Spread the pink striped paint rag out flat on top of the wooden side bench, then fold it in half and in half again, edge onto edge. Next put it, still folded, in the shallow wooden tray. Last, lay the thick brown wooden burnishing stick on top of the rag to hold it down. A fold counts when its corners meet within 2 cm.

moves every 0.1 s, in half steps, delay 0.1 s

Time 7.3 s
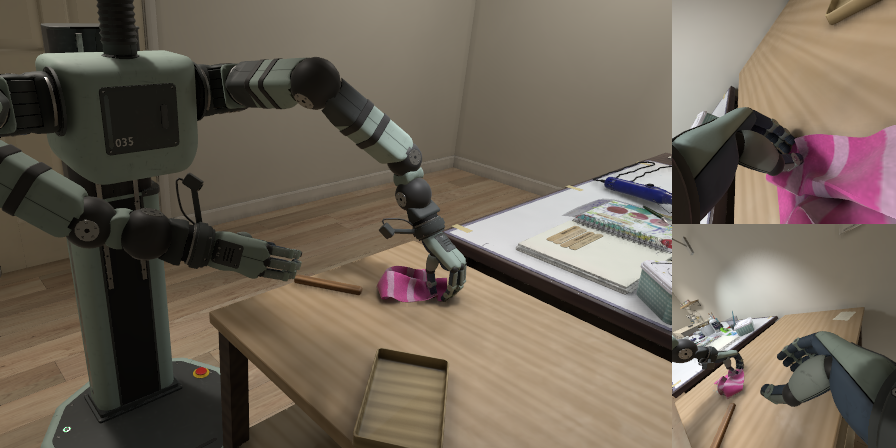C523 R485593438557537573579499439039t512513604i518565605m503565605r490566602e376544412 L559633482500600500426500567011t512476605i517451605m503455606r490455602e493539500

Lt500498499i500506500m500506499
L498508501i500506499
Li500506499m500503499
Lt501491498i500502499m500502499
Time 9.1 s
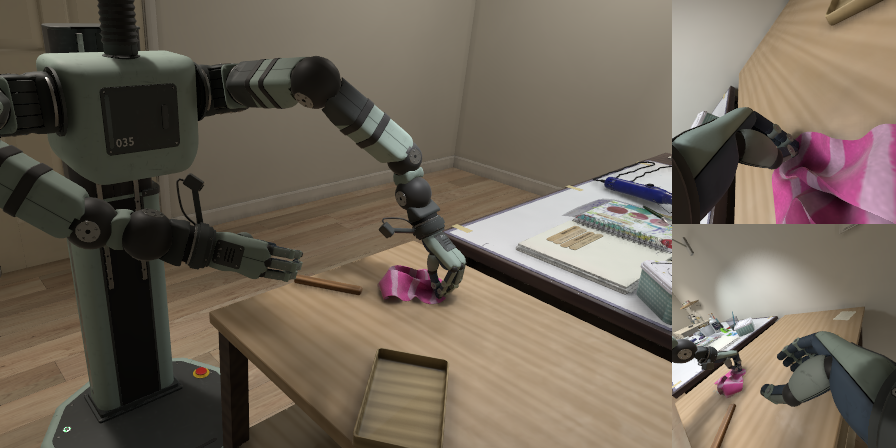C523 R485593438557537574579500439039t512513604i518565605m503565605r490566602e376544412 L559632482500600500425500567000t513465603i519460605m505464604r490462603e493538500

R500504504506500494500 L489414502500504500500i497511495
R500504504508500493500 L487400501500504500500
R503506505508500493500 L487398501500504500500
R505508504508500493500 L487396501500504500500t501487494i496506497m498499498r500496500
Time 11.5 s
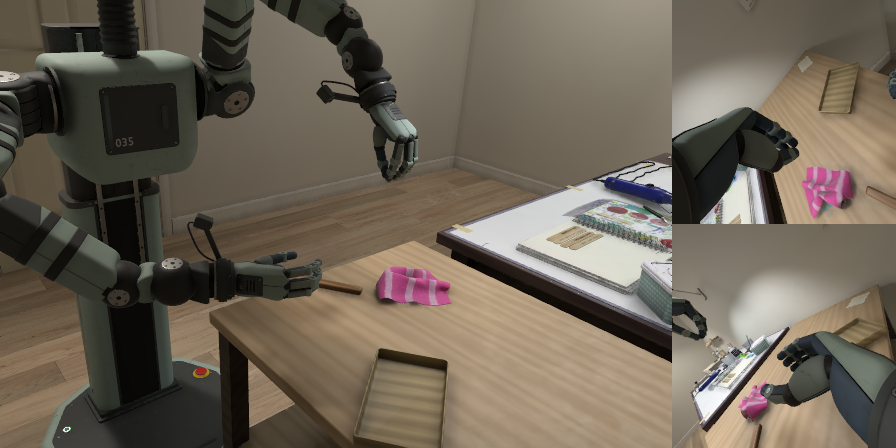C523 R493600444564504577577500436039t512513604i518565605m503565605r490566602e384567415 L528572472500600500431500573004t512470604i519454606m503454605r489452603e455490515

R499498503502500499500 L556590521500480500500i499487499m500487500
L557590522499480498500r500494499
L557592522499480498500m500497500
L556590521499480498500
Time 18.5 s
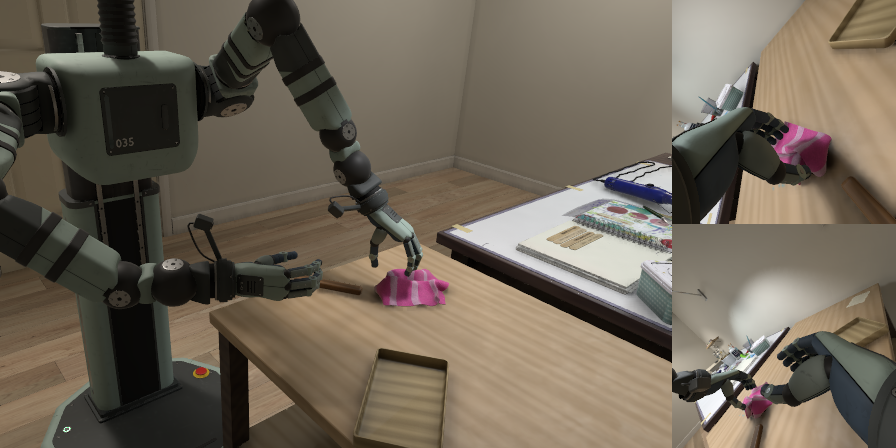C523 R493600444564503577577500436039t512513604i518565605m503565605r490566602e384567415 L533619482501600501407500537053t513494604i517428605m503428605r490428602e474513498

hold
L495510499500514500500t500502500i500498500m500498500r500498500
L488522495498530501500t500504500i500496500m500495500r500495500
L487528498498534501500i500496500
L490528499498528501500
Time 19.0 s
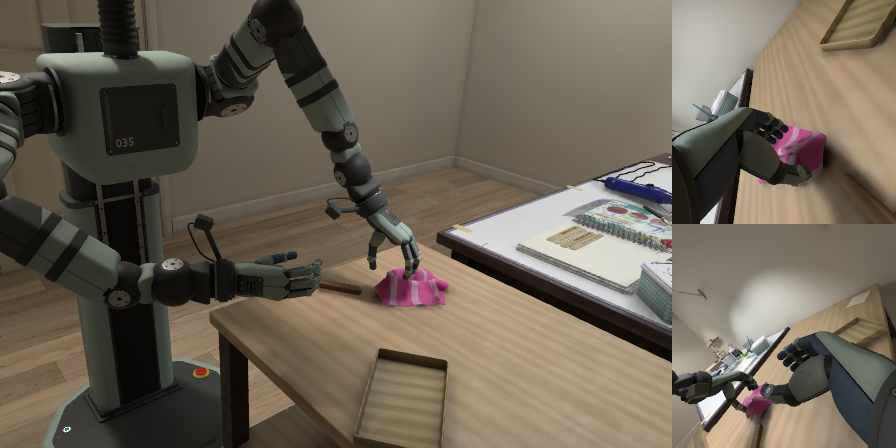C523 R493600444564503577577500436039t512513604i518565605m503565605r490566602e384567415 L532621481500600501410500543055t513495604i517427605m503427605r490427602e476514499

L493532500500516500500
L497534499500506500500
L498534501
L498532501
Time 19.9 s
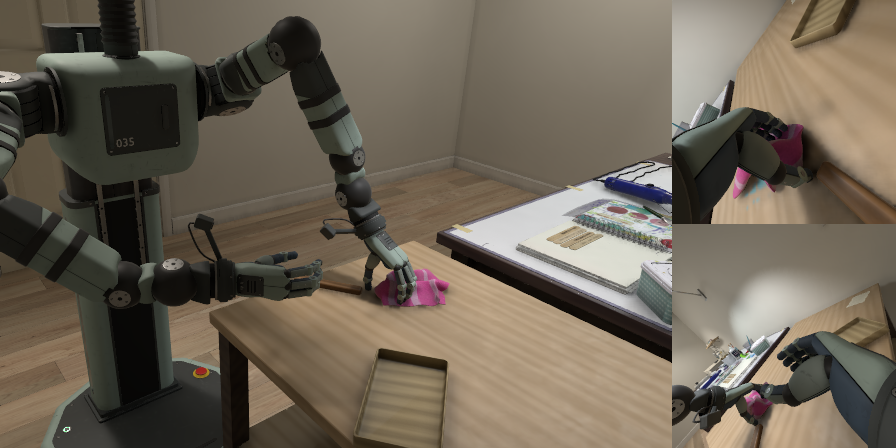C523 R493600444564503577577500436039t512513604i518565605m503565605r490566602e384567415 L531633481499600500419500558061t513497604i517424605m503423605r490423602e483522498

Lt500494500i500505500m500505500r500504500
Lt500494500i500505500m500505500r500504500
Lt500495500i500505500m500505500r500505500
Lt500495500i500505500m500505500r500505500
Lt500495500i500505500m500505500r500505500
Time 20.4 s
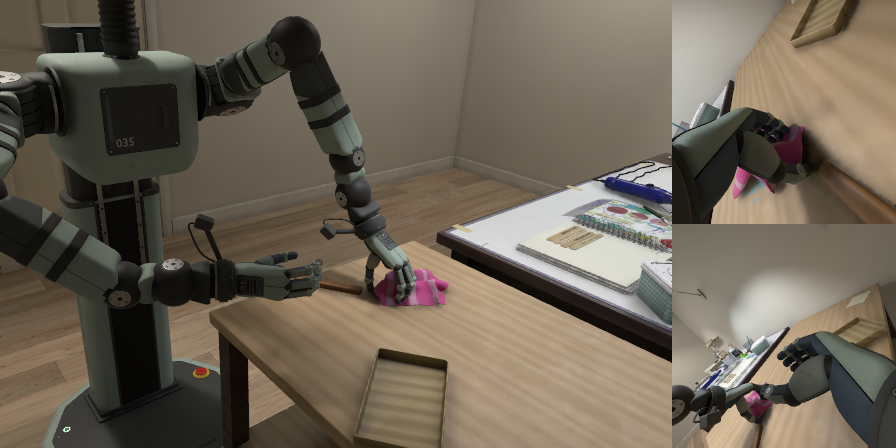C523 R493600444564503577577500436039t512513604i518565605m503565605r490566602e384567415 L531633481499600500419500558050t513491604i517429605m503429605r490428602e483522498

Li500505500m500505500r500505500
Lt500496500i500505500m500505500r500505500
Lt500496500i500505500m500505500r500505500
Lt500496500i500505500m500505500r500505500
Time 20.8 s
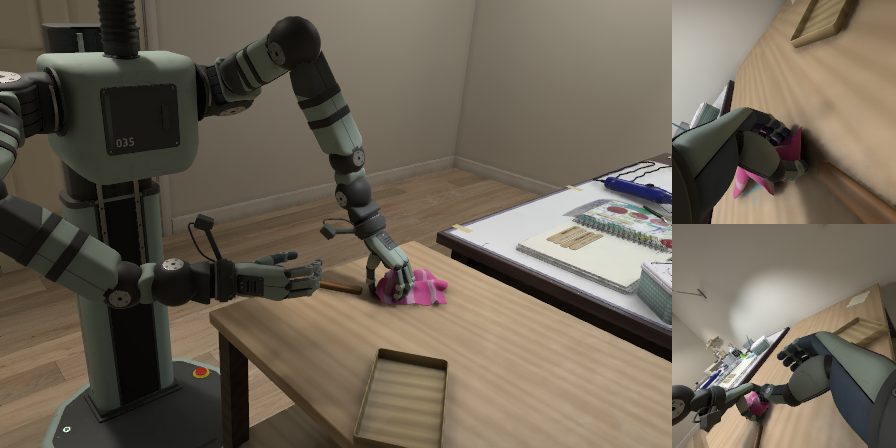C523 R493600444564503577577500436039t512513604i518565605m503565605r490566602e384567415 L531633481499600500419500558040t513487604i517435605m503434605r490433602e483522498

Lt500496500i500505500m500505500r500505500
Lt500496500i500505500m500505500r500505500
Lt500496500i500505500m500505500r500506500
Lt500496500i500505500m500505500r500506500
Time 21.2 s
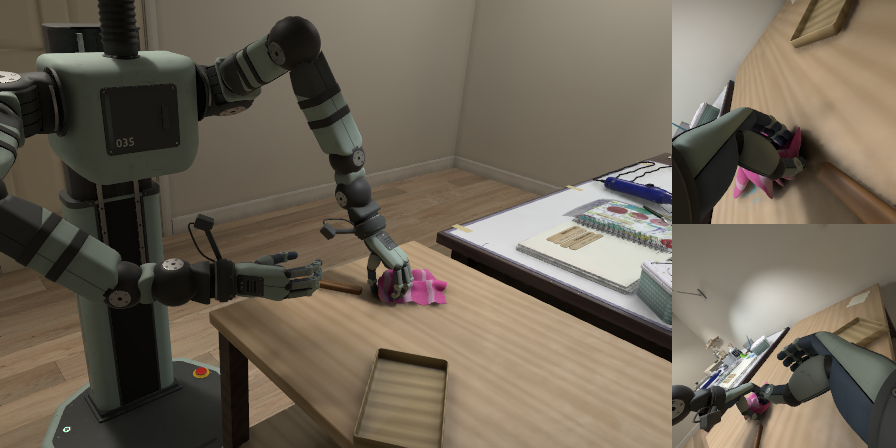C523 R493600444564503577577500436039t512513604i518565605m503565605r490566602e384567415 L531633480499600500419500558028t513482604i517442605m503441605r490440602e483522498

Lt500496500i500505500m500505500r500506500
Lt500496500i500505500m500505500r500506500
Lt500496500i500505500m500505500r500506500
Lt500496500i500505500m500505500r500506500
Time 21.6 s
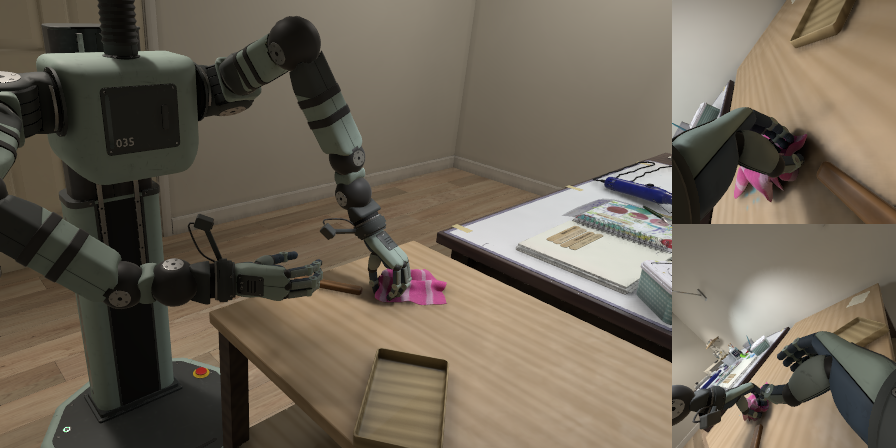C523 R493600444564503577577500436039t512513604i518565605m503565605r490566602e384567415 L531633480499600500419500558018t513478604i517448605m503447605r490447603e483522498

Lt500495500i500506500m500505500r500506500
Lt500495500i500506500m500506500r500506500
Lt499495500i500506500m500506500r500506499
Lt499495500i500506499m500506500r500506499
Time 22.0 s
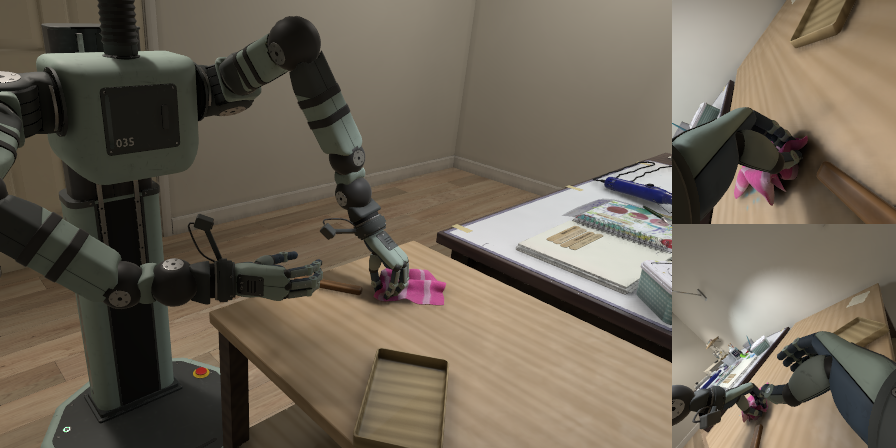C523 R493600444564503577577500436039t512513604i518565605m503565605r490566602e384567415 L531633480499600500419500558007t513473605i517454606m503453606r490454603e483522498

Lt500494499i500506498m500506499r500506500
Lt500493499i500505498m500506499r500504500
Lt500495499i500503499m500502499
Lt501487496i499507498m501504498
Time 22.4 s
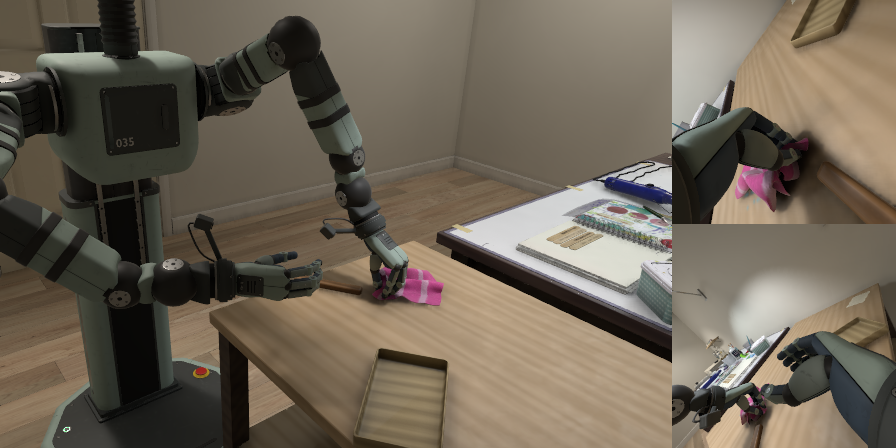C523 R493600444564503577577500436039t512513604i518565605m503565605r490566602e384567415 L531633481499600500419500558001t513471605i518458605m503458606r489461603e483522498

Lt502479492i499512495m501506496
Lt502477490i498514494m501507496
Lt502476490m501508496
hold
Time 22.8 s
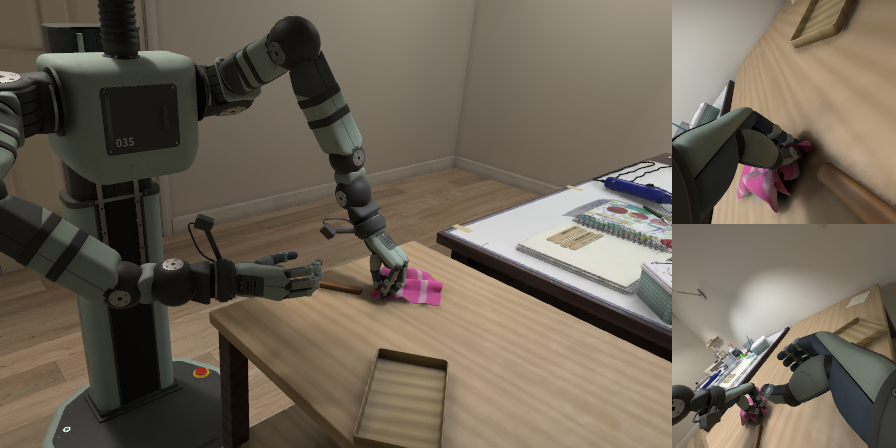C523 R493600444564503577577500436039t512513604i518565605m503565605r490566602e384567415 L531633481499600500419499558000t514471605i521460605m503458606r489461602e483522498

L498500501
hold
hold
L501474502500502500500
L505446501500504500500e483462510
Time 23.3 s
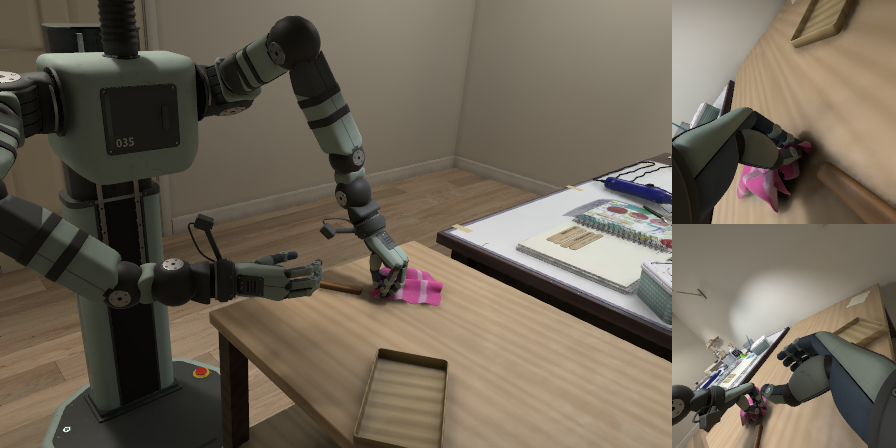C523 R493600444564503577577500436039t512513604i518565605m503565605r490566602e384567415 L531633481500600500419500558000t514471605i521460605m505457606r489461602e483522498

L509418499499504498500
L510402501499506498500
L510394501500506500500
L509394499500506500500
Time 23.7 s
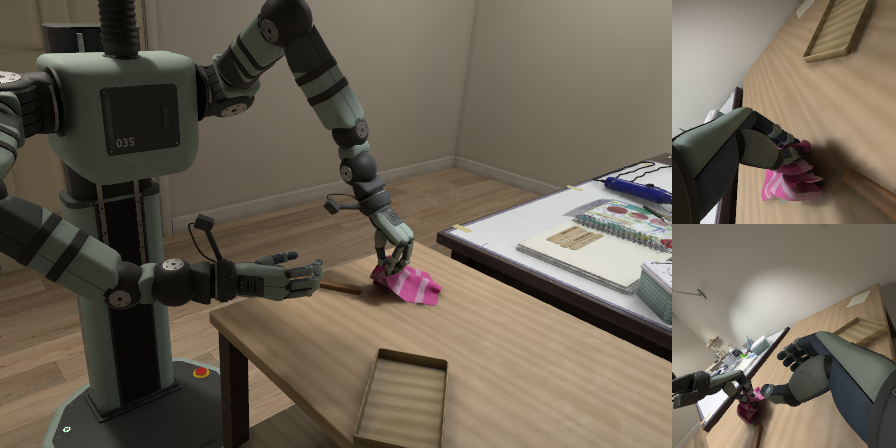C523 R493600444564503577577500436039t512513604i518565605m503565605r490566602e384567415 L533618480500600500420500561000t514471605i521460605m505457606r489462602e478511502

L504392495500506500500
L499392491500508500500
L492392486500512500500
L486394483500516500500
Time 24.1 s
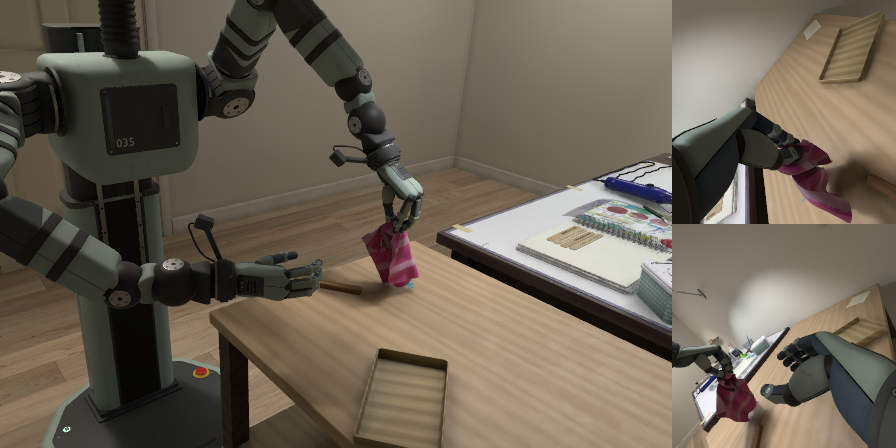C523 R493600444564503577577500436039t512513604i518565605m503565605r490566602e384567415 L534595479500600500423500564000t514471605i521460605m505457606r489462602e469498511

L481400479500518500500
L477408476500518500500
L478426478500516500500
L484446484500510500500
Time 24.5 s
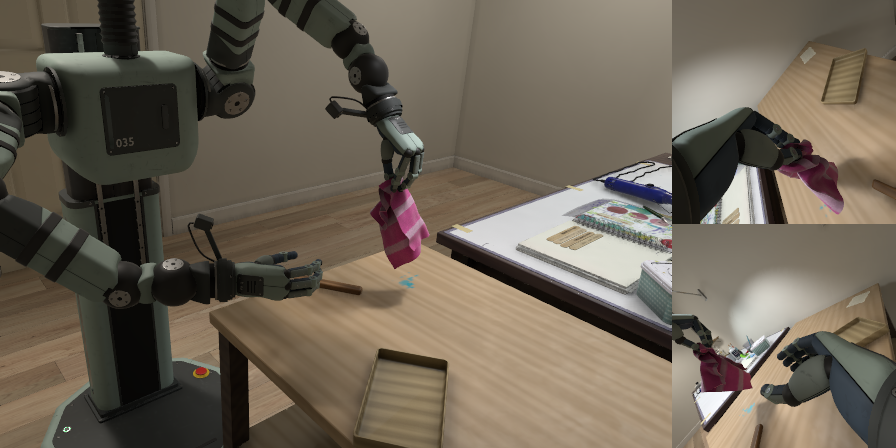C523 R493600444564503577577500436039t512513604i518565605m503565605r490566602e384567415 L530574475500600500432500573000t514471605i521460605m505457606r489462602e460489518

L492472493
L497490499498502501500e500502496
hold
hold
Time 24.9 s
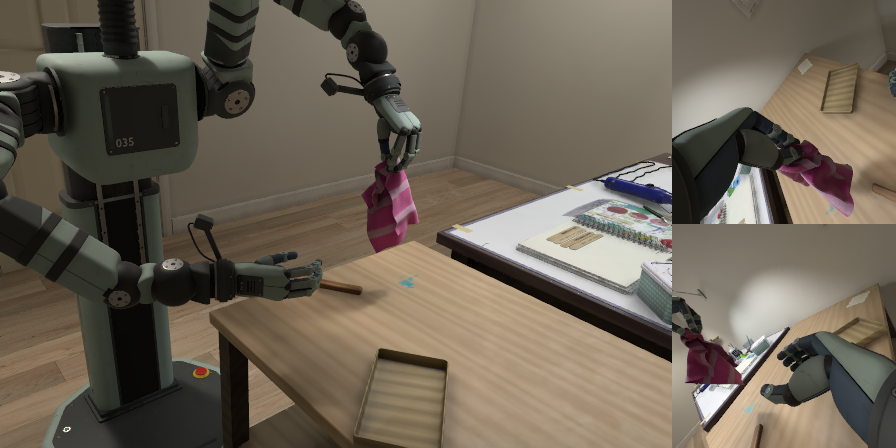C523 R493600444564503577577500436039t512513604i518565605m503565605r490566602e384567415 L528567473500600500436500576000t514471605i521460605m505457606r489462602e458488520

hold
hold
hold
hold
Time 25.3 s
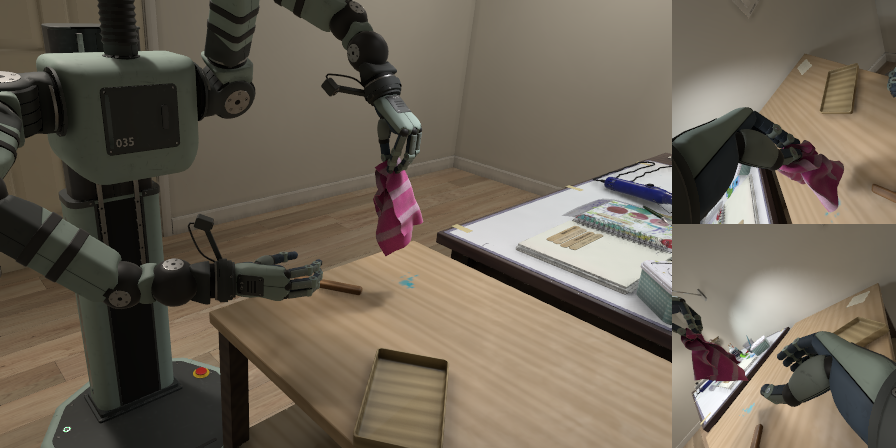C523 R493600444564503577577500436039t512513604i518565605m503565605r490566602e384567415 L528567473500600499436500577000t514471605i521460605m505457606r489462602e458488520

hold
hold
hold
hold
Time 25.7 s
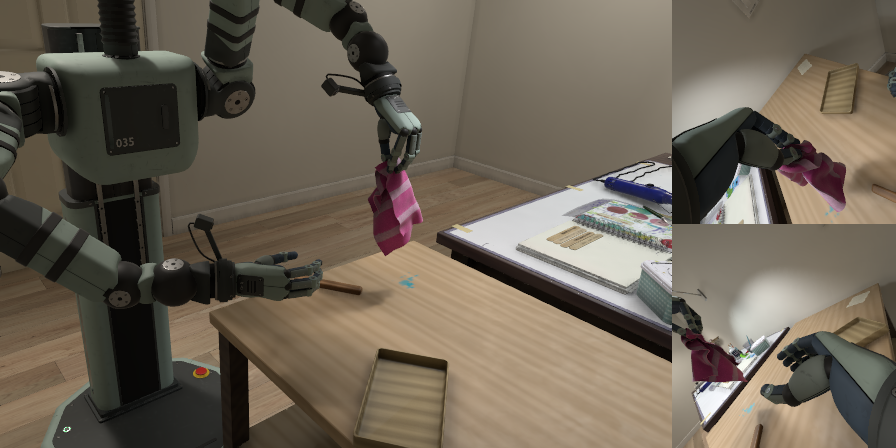C523 R493600444564503577577500436039t512513604i518565605m503565605r490566602e384567415 L528567473500600499436501577000t514471605i521460605m505457606r489462602e458488520

hold
hold
hold
hold
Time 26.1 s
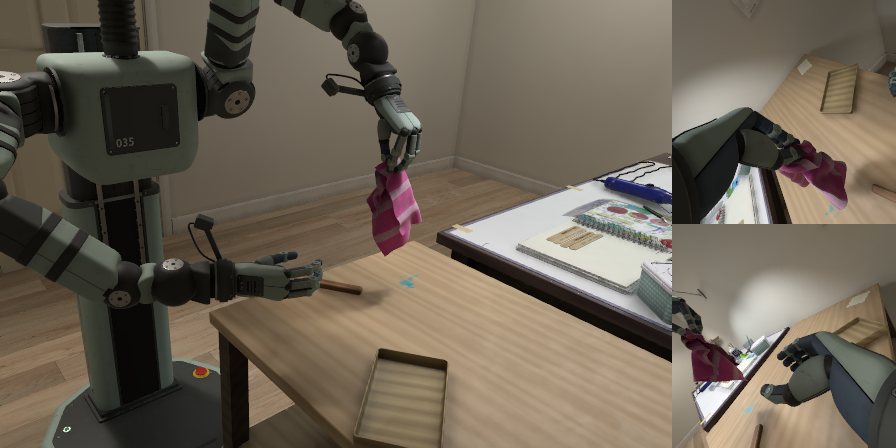C523 R493600444564503577577500436039t512513604i518565605m503565605r490566602e384567415 L528567473500600499436501577000t514471605i521460605m505457606r489462602e458488520

hold
hold
hold
hold
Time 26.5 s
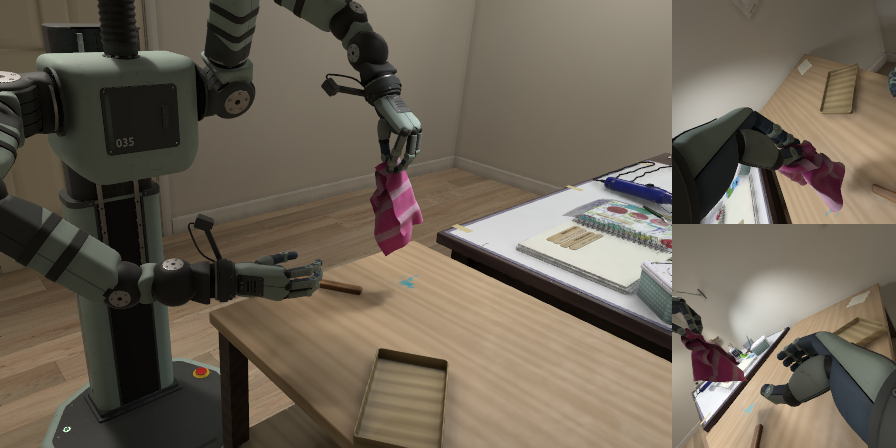C523 R493600444564503577577500436039t512513604i518565605m503565605r490566602e384567415 L528567473500600499436501577000t514471605i521460605m505457606r489462602e458488520

hold
hold
hold
hold
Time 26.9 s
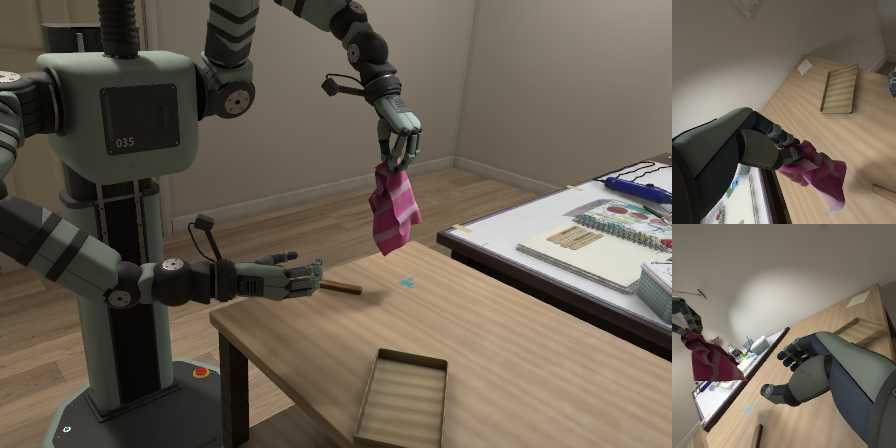C523 R493600444564503577577500436039t512513604i518565605m503565605r490566602e384567415 L528567473500600499436501577000t514471605i521460605m505457606r489462602e458488520

hold
hold
hold
hold
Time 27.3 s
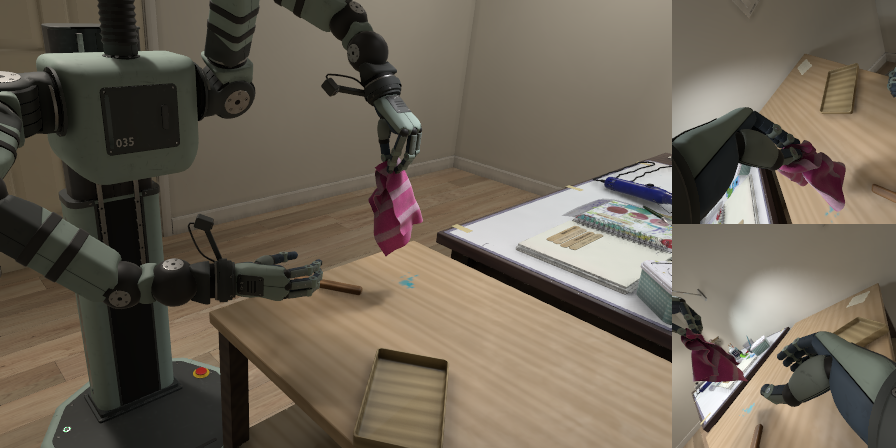C523 R493600444564503577577500436039t512513604i518565605m503565605r490566602e384567415 L528567473500600499436501577000t514471605i521460605m505457606r489462602e458488520

hold
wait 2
R501498502505498497500 L491492496500516500500
R504498500513496495500 L484484488500530500500
R507498500517494493500 L481482488500536500500
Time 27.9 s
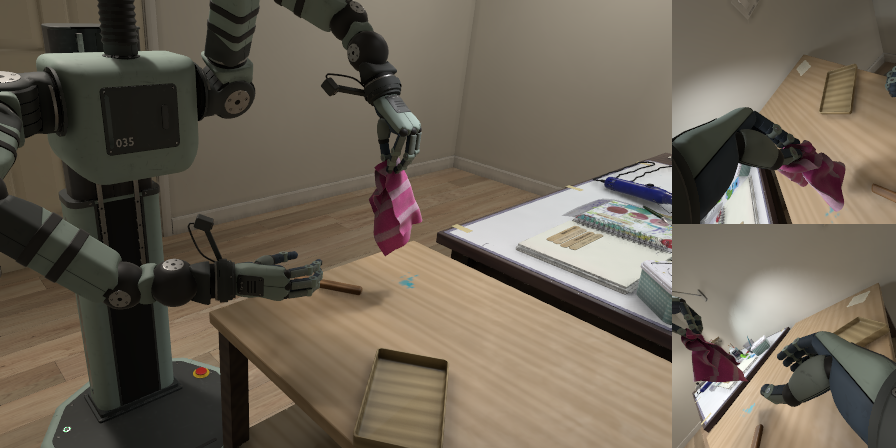C523 R493600444564502577577500436039t512513604i518565605m503565605r490566602e385568415 L527567472500600500439500579000t514471605i521460605m505457606r489462602e458488520

R507498500516494491500 L480482486500536500500
R506498499516494491500 L479482487500538500500
R506498499517496493500 L479484487500538500500
R504496500517496493500 L480484489500536500500
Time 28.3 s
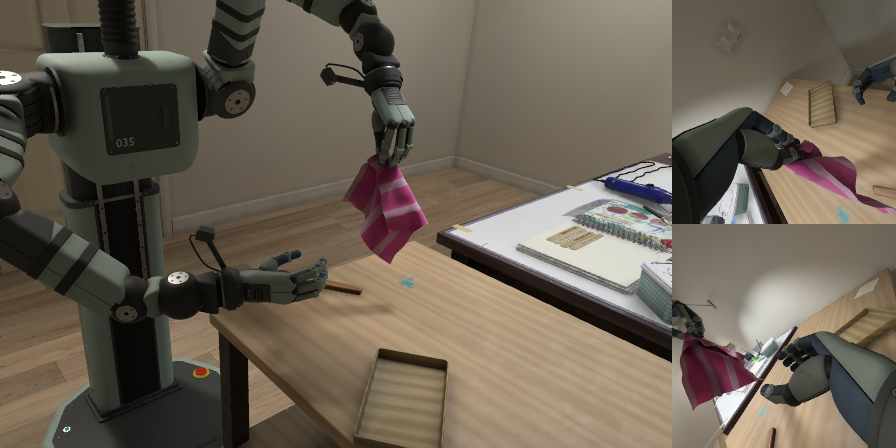C523 R495599444560489579580503440039t512513604i518565605m503565605r490566602e387574417 L524563469500600500462500593000t514471605i521460605m505457606r489462602e462487524

R504496500516494491500 L481482488500536500500
R507498500516494491500 L480482486498536501500
R507498500517496493500 L480484486498536501500
R507498500518496492500 L479484487500536500500
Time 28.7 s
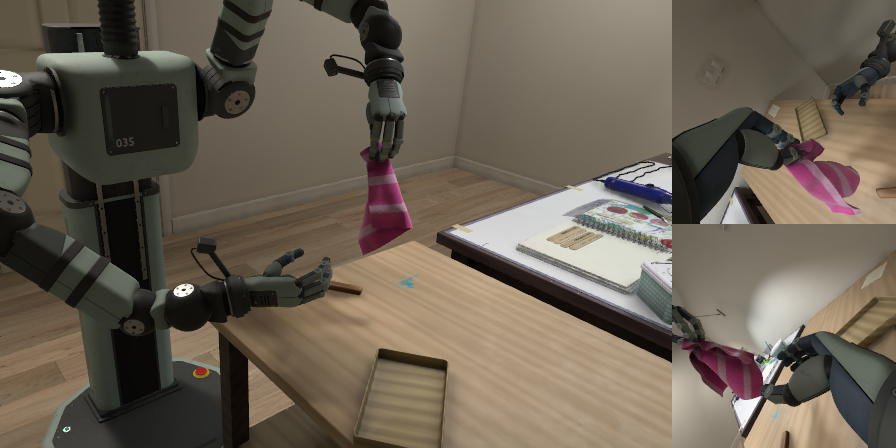C523 R496599444556478580582505443039t512513604i518565605m503565605r490566602e389580421 L520560467500600500485500599000t514471605i521460605m505457606r489462602e467488526

R505498501518494492500 L479482487500536500500
R504498500516494491500 L479482487500536500500
R506498499516496491500 L480482486500536500500
R507496500517496493500 L480484486500536500500
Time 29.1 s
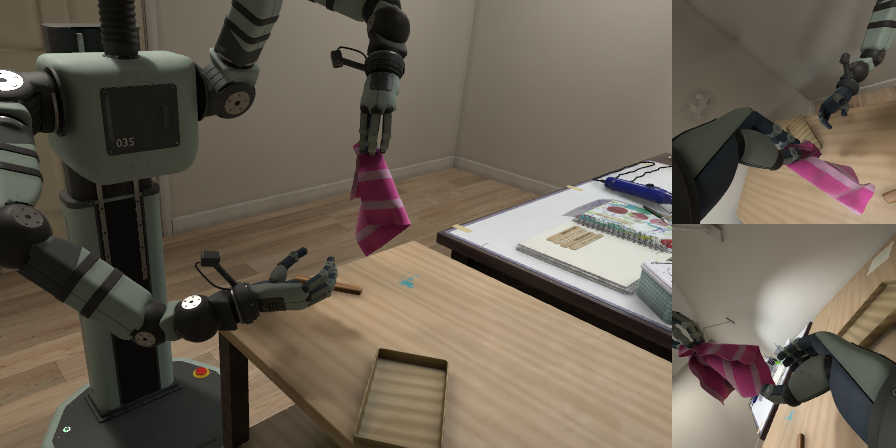C523 R498598443551463578585508448039t512513604i518565605m503565605r490566602e392586425 L516556463500600500515500599000t514471605i521460605m505457606r489462602e472490527

R505496501517496493500 L479484487498536501500
R505496501516494491500 L479482487498538501500
R505498501516494491500 L479482487500536500500
R507498500517496493500 L479484487500536500500
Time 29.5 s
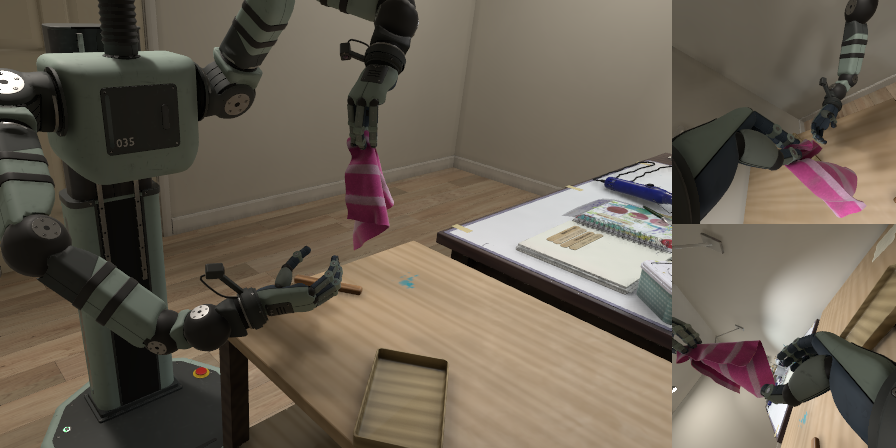C523 R499598443546452575587509452039t512513604i518565605m503565605r490566602e396592432 L512554460500600500538500593000t514471605i521460605m505457606r489462602e479494527

R504496500517496493500 L477484488501536502500
R504494500516494491500 L479484487501536502500
R505496501514494492500 L481484488498534501500e546544496
R502500503510498497500 L488490495498520501500e530528499
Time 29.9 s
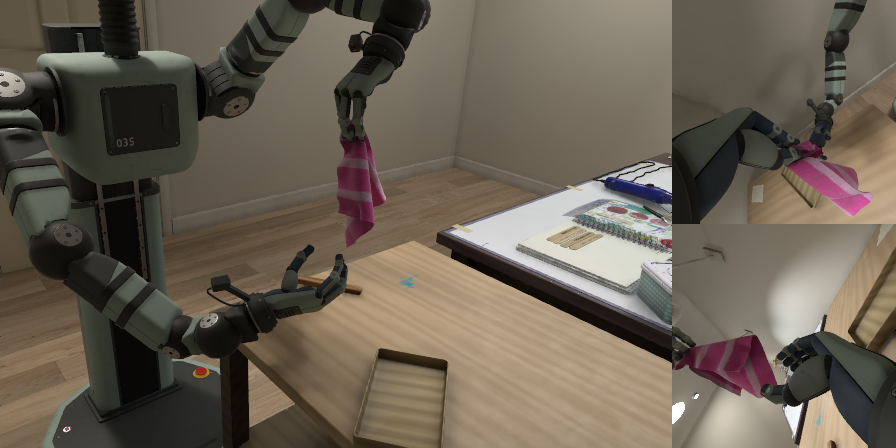C523 R501597443540441570589509456039t512513604i518565605m503565605r490566602e400598440 L508550457499600501561500579000t514471605i521460605m505457606r489462602e488501526

R497498502 Le513514499
hold
L495498499
hold
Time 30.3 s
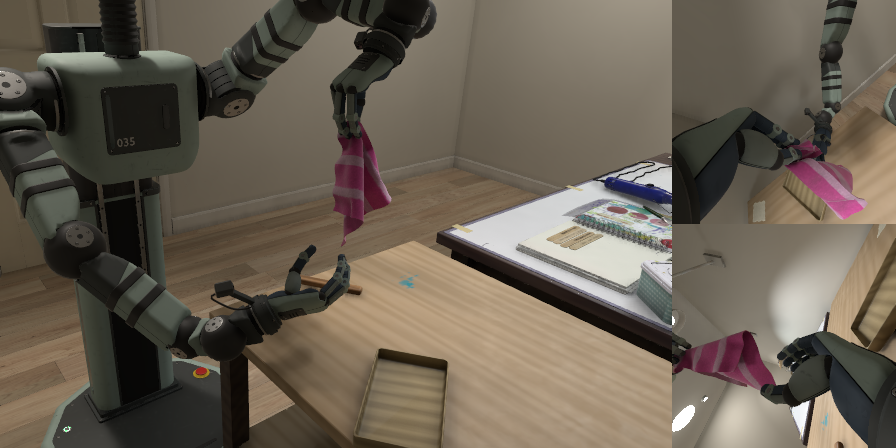C523 R502597443538436567590509458039t512513604i518565605m503565605r490566602e402599443 L507548456499600500571501571000t514471605i521460605m505457606r489462602e491503526

hold
hold
hold
R495496503 L492498502
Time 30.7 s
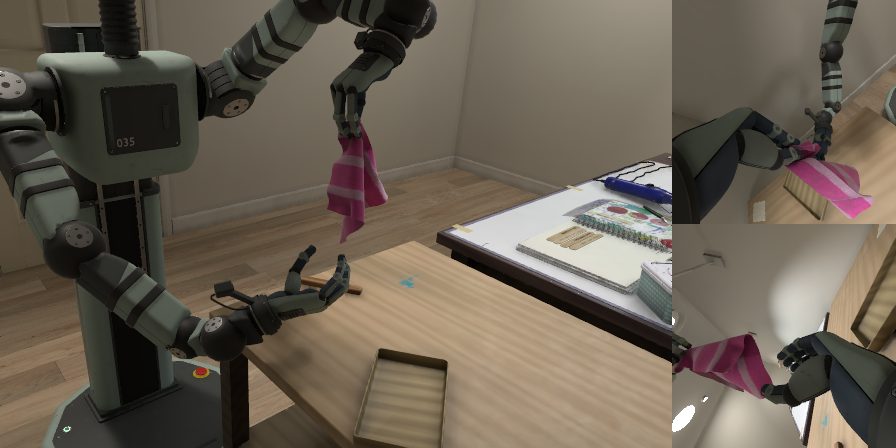C523 R502597443538436567590509458039t512513604i518565605m503565605r490566602e402599443 L507549456499600500570501571000t514471605i521460605m505457606r489462602e492504526

R495494503 L492500502
R494494501
hold
hold
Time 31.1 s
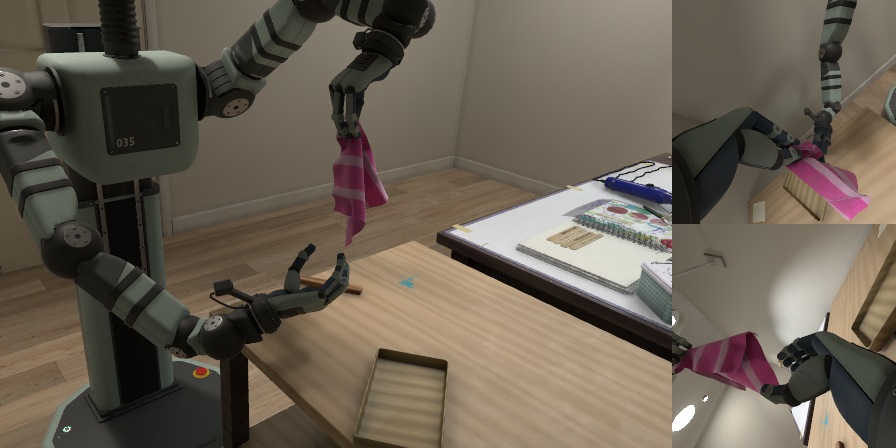C523 R501596443538436567590509458039t512513604i518565605m503565605r490566602e402599442 L506549456499600500571501571000t514471605i521460605m505457606r489462602e491503526

hold
hold
hold
hold
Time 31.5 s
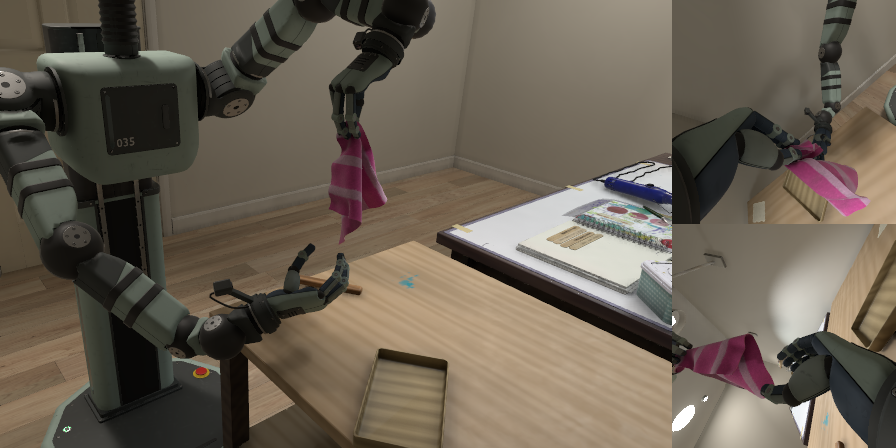C523 R501596443538436567590509458039t512513604i518565605m503565605r490566602e401599442 L506549456499600500571501571000t514471605i521460605m505457606r489462602e491503526

R497498502
hold
hold
hold
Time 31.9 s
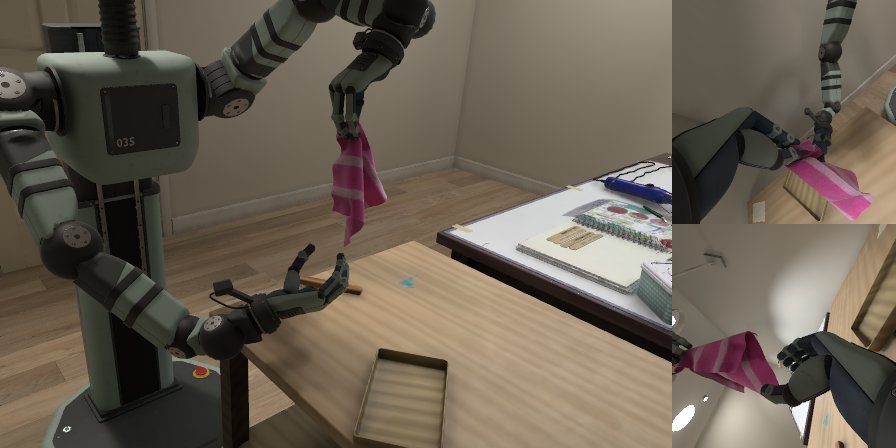C523 R501596443538436567590509458039t512513604i518565605m503565605r490566602e401599442 L506549456499600500570501571000t514471605i521460605m505457606r489462602e491503526

hold
hold
hold
hold
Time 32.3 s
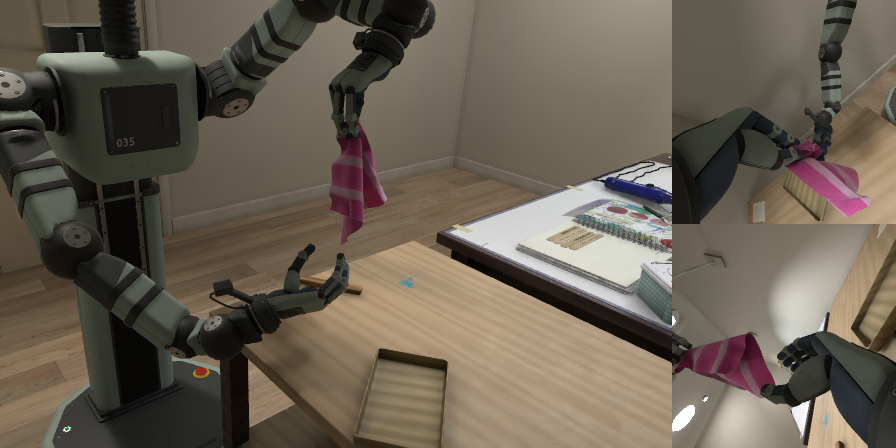C523 R501596443538436567590509458039t512513604i518565605m503565605r490566602e401599442 L506549456499600500570501571000t514471605i521460605m505457606r489462602e491503526

hold
hold
hold
hold
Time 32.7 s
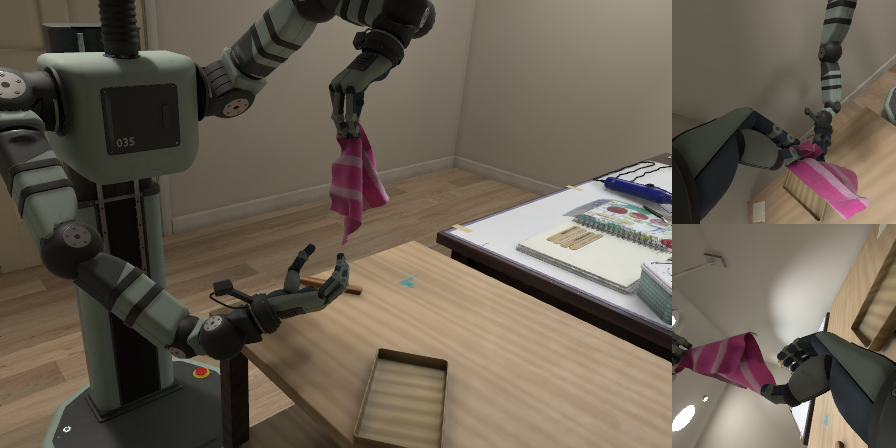C523 R501596443538436567590509458039t512513604i518565605m503565605r490566602e401599442 L506549456499600500570501571000t514471605i521460605m505457606r489462602e491503526

hold
hold
hold
hold
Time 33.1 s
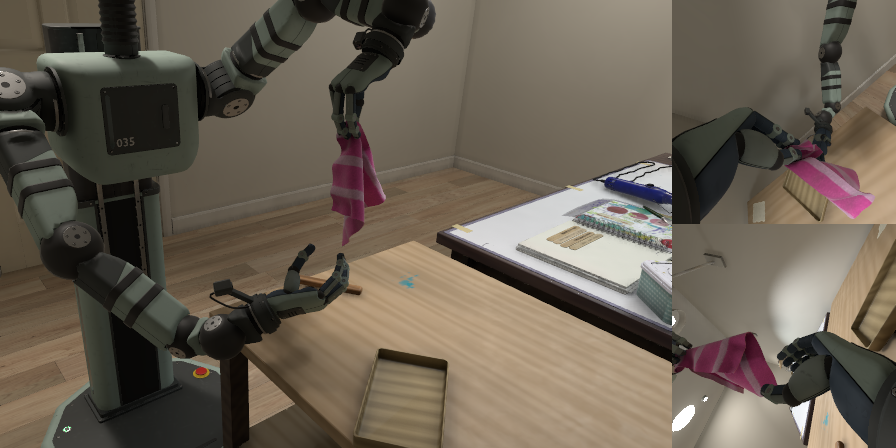C523 R501596443538436567590509458039t512513604i518565605m503565605r490566602e401599442 L506549456499600500570501571000t514471605i521460605m505457606r489462602e491503526

hold
hold
hold
hold
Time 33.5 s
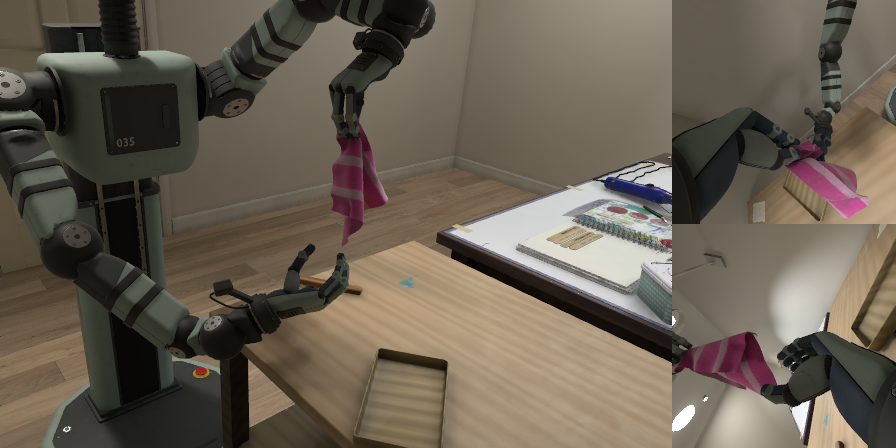C523 R501596443538436567590509458039t512513604i518565605m503565605r490566602e401599442 L506549456499600500570501571000t514471605i521460605m505457606r489462602e491503526

hold
hold
hold
hold
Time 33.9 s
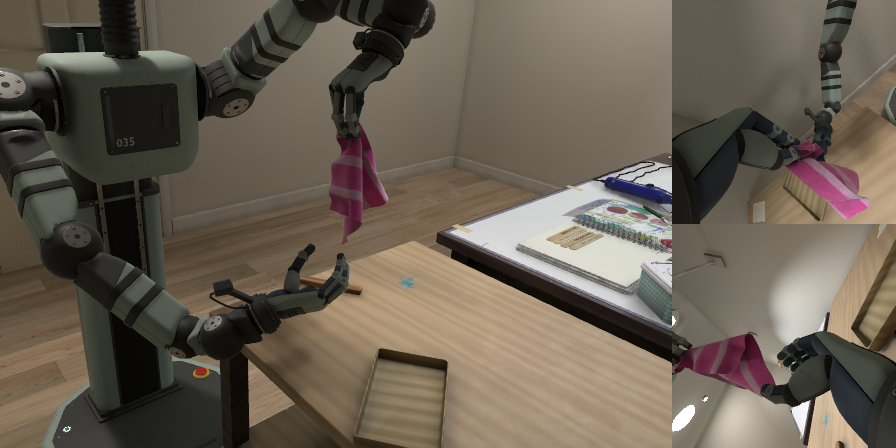C523 R501596443538436567590509458039t512513604i518565605m503565605r490566602e401599442 L506549456499600500570501571000t514471605i521460605m505457606r489462602e491503526

hold
hold
hold
hold
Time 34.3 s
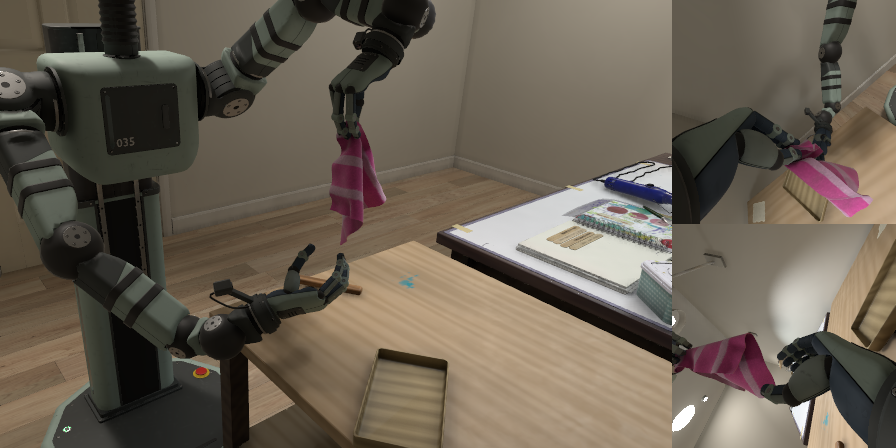C523 R501596443538436567590509458039t512513604i518565605m503565605r490566602e401599442 L506549456499600500570501571000t514471605i521460605m505457606r489462602e491503526

hold
hold
hold
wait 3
L496498500499500498500e502496511
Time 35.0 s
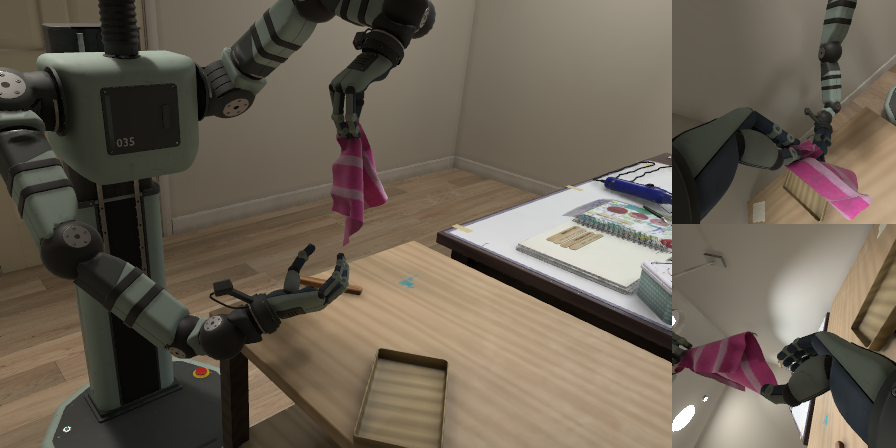C523 R501596443538436567590509458039t512513604i518565605m503565605r490566602e401599442 L506549456499600500570501571000t514471605i521460605m505457606r489462602e491503526

Le500492521
Le504492523
Le505494520
L498500501e506496518
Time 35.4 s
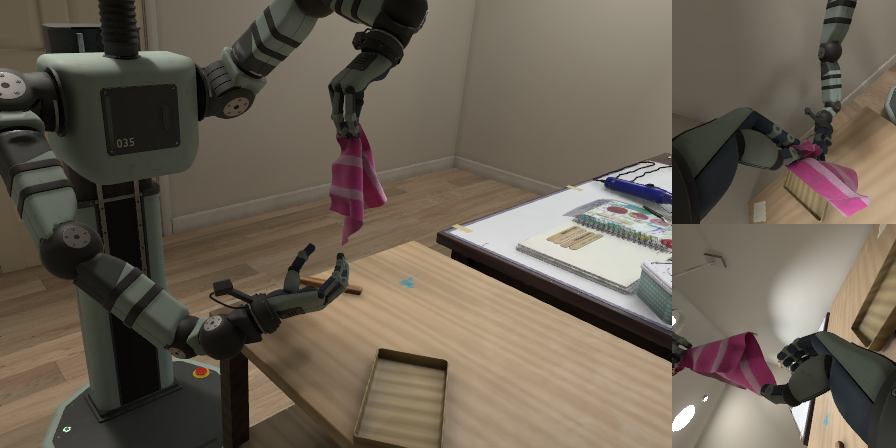C523 R501596443538436567590509458039t512513604i518565605m503565605r490566602e401599442 L506549456499600500571501571000t514471605i521460605m505457606r489462602e491501530

Le506500518
Le506500515
Le507502512
hold
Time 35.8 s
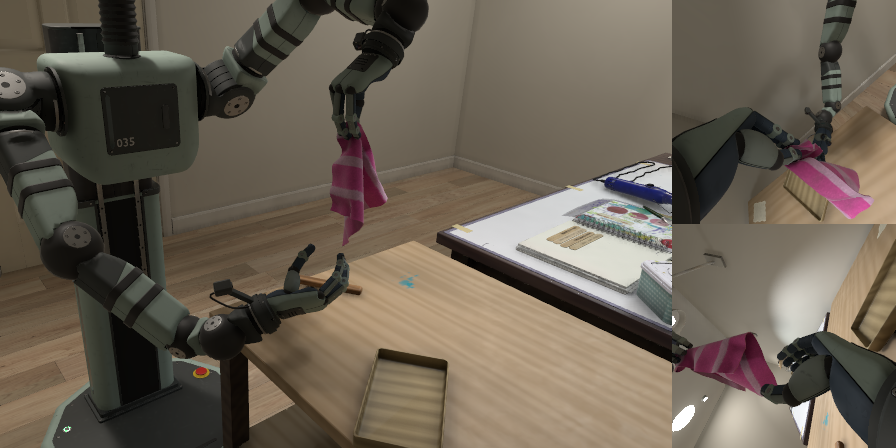C523 R501596443538436567590509458039t512513604i518565605m503565605r490566602e401599442 L506549456499600500571501571000t514471605i521460605m505457606r489462602e492500535

Le507506508
L498498501501500497500e509508508
Le510510506
hold
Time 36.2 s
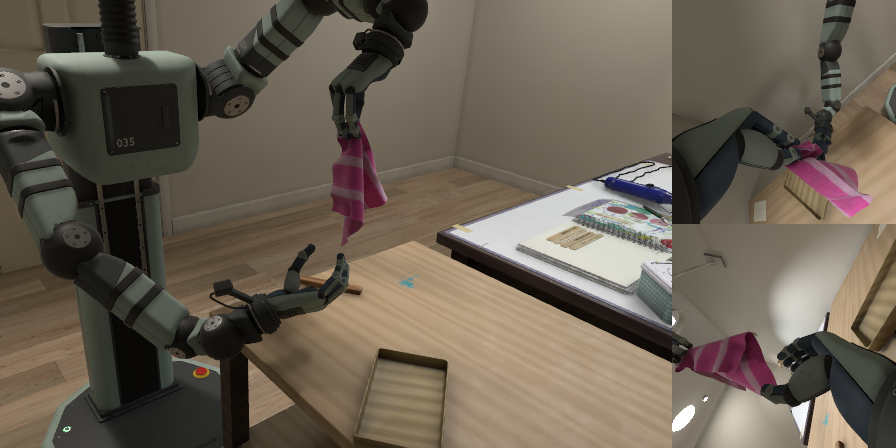C523 R501596443538436567590509458039t512513604i518565605m503565605r490566602e401599442 L506549456499600500571501570000t513471605i521461605m505457606r489462602e493501538

R498494501503494501500 L496492500500504500500
R504488502507482505500 L494480497502516499500
R507482505511472507500 L490470494502524499500
R507480505512470509500 L490468494500528500500
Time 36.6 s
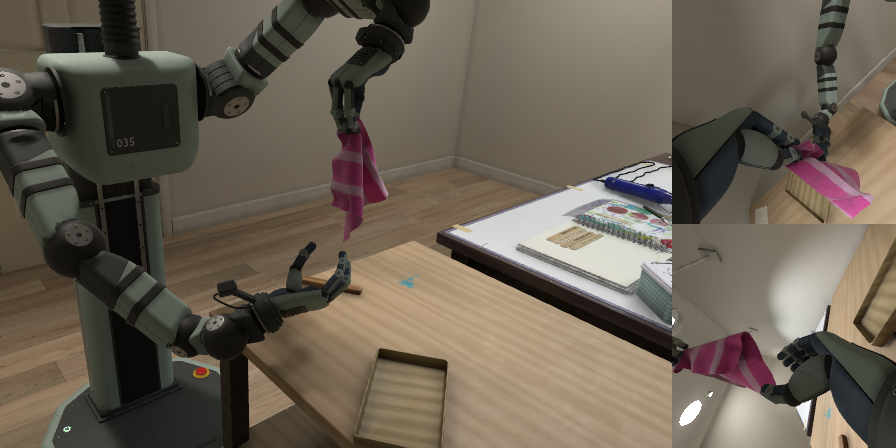C523 R502595443533435568593513466039t512513604i518565605m503565605r490566602e402598443 L506546456500600500576500565000t513471605i521461605m505457606r489462602e493501537

R507482508512474509500 L491470496500524500500
R508480509510478506500 L492474498500520500500
R506478515506484503500 L492482498500514500500
R506476518
